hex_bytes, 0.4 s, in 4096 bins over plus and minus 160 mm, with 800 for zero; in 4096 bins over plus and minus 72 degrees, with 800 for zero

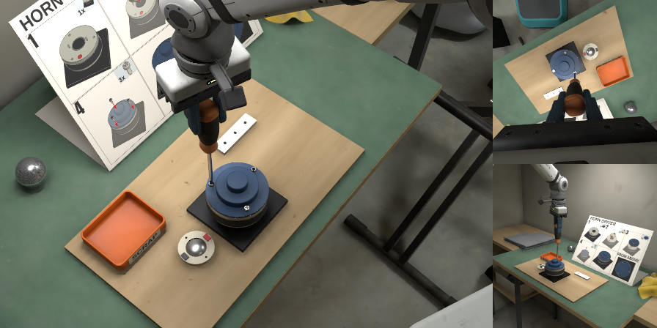R -49 764 558, 0 100 0, -86 0 -52, 29. Camera 1014, 1 84 54, 100 -1 0

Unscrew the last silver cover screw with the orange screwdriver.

8007FB7FF80180627CFF2
